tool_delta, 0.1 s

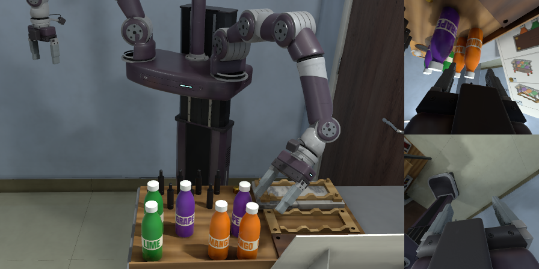R -585 435 1493, 0 100 0, -89 0 46, 94. L 192 581 818, -59 71 -38, 55 1 -83, 71. Base. Camera 752, 2 44 90, 100 -4 0

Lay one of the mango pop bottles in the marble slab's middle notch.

R500500500 L507500536499500500500 B500500500
